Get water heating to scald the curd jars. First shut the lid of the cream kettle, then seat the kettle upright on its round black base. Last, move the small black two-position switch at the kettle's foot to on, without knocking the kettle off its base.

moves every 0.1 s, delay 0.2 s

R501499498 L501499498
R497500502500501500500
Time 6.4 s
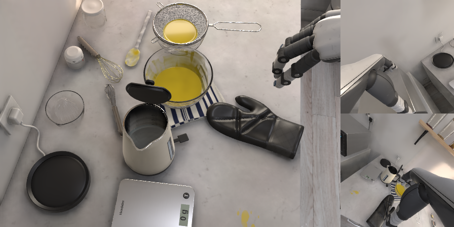C562 R581660356500600500401500516136t521485675i530648677m506649678r482650673l460647646e723596353 L457653243500600500599500484136t521515675i530352677m506351678r482350673l460353646e529675175

R490503508500503500500
R483506514500505500500
R478509517500507500500 L501499499
R473511519501508501500
R469513519501508501500e462487513
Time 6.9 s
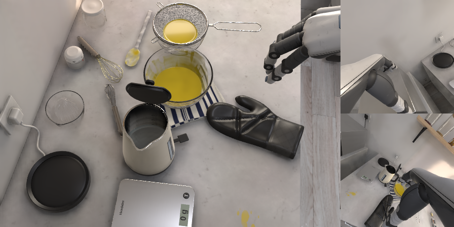C562 R575663361501600499403501522136t521484675i530648677m506649678r482650673l460647646e716594356 L457654243500600500599500484136t521515675i530352677m506351678r482350673l460353646e529675175

R467515519501509501500
R464516520501510501500
R462518518501511501500
R460518516501511502500e450502520
R460518513501511502500
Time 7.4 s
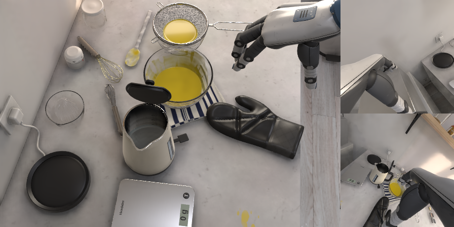C562 R556672372502600499408502540136t521484675i530648677m506649678r482650673l460647646e695588362 L457653243500600500599500484136t521515675i530352677m506351678r482350673l460353646e529675175

R462518511502511502500
R464519509502511502500e453510516
R466518506502511502500e457524522
R467517505501511502500e459531523
R468516503501511502500e456517513
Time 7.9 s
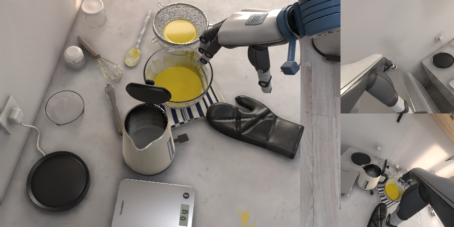C562 R538681377501600500416501555136t521484675i530649677m506649678r482650673l460647646e673592370 L457654243500600500599500484136t521515675i530352677m506351678r482350673l460353646e529675175

R468515500501511502500
R470513495501510502500e453497498
R472511490501510502500e454497496
R477509489501510502500
R480507487501510501500 L502498499
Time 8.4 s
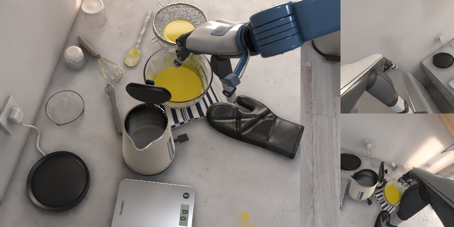C562 R522690377501600500428501569136t521484675i530649677m506649678r482650673l460647646e652594372 L457654243500600500599500484136t521515675i530352677m506351678r482350673l460353646e529675175

R484505486501509501500
R487503484500508501500
R491501484500506501500 L501499498
R494499486500505501500
R498498490
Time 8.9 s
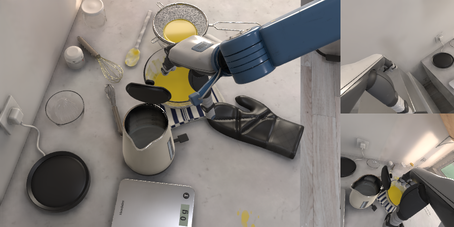C562 R514693371500600500439500580136t521484675i530649677m506649678r482650673l460647646e637589366 L457653243500600500599500484136t521515675i530352677m506351678r482350673l460353646e529675175

hold
R501499498500500500500
hold
hold
hold
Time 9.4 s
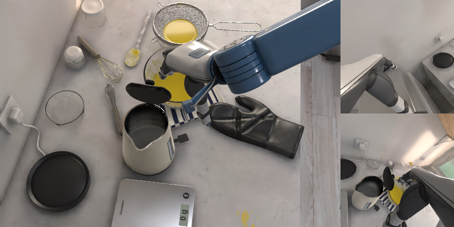C562 R513693369500600500442500581136t521484675i530649677m506649678r482650673l460647646e635588365 L457653243500600500599500484136t521515675i530352677m506351678r482350673l460353646e529675175

hold
R502496498
R503496498
hold
R502498498
hold
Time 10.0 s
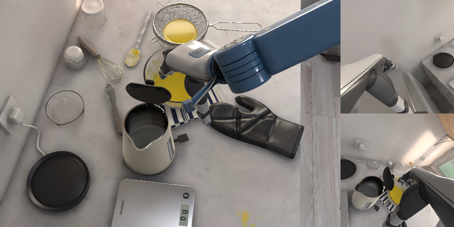C562 R513692369500600500441500581136t521484675i530649677m506649678r482650673l460647646e636588365 L457653243500600500599500484136t521515675i530352677m506351678r482350673l460353646e529675175

hold
R501497495
R500496490
R499495484
R498495482
R498495481
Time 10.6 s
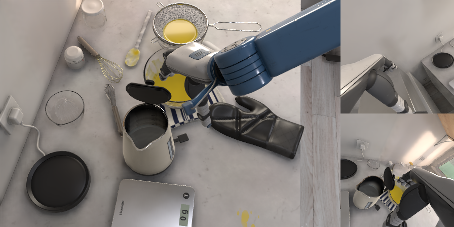C562 R513692366500600500442500581136t521484675i530649677m506649678r482650673l460647646e635587364 L457653243500600500599500484136t521515675i530352677m506351678r482350673l460353646e529675175

R498497481
R498500481
R498501480
R498503480e485505499
R498505480e486513505
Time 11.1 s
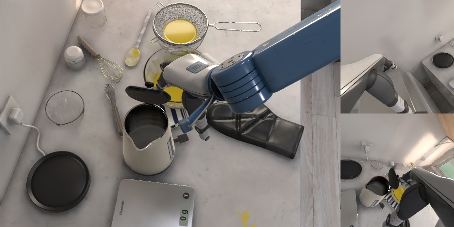C562 R511691357500600500442500581136t521484675i530649677m506649678r482650673l460647646e631584360 L457653243500600500599500484136t521515675i530352677m506351678r482350673l460353646e529675175

R498508481e485512504
R498509482
R498509483
R499509484
R500510486e486511502
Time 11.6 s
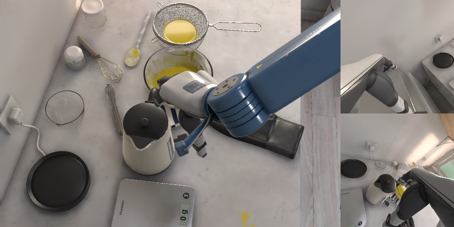C562 R510696348500600501442500581136t521484675i530649677m506649678r482650673l460647646e625586360 L457653243500600500599500484136t521515675i530352677m506351678r482350673l460353646e529675175

R500510488e488519508
R500511490e488518507
R500511492
R500511492
R500510493
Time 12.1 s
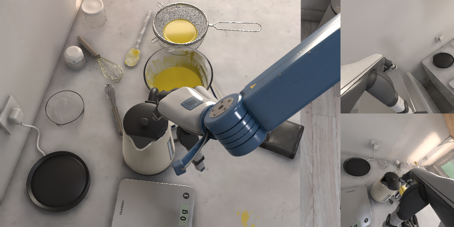C562 R509702343500600500442500581136t521484675i530649677m506649678r482650673l460647646e621591362 L457653243500600500599500484136t521515675i530352677m506351678r482350673l460353646e529675175

R501509494
R501508496
R501507497
R501506497
R501505497
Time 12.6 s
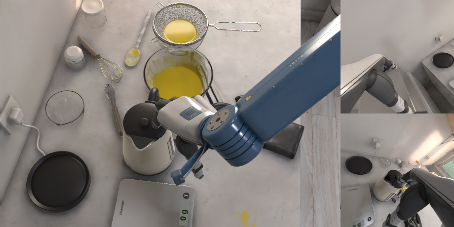C562 R509707341500600500441500581136t521484675i530649677m506649678r482650673l460647646e618593361 L457653243500600500599500484136t521515675i530352677m506351678r482350673l460353646e529675175

R501504497
hold
hold
R502498499
hold
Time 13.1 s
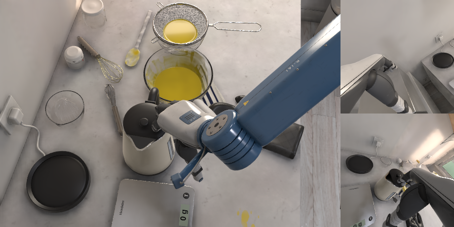C562 R509709340500600500441500581136t521484675i530649677m506649678r482650673l460647646e617593361 L457653243500600500599500484136t521515675i530352677m506351678r482350673l460353646e529675175

hold
hold
R503497502500501503500
R505494505499502505500
R508493508498503507500
R509493509498503508500
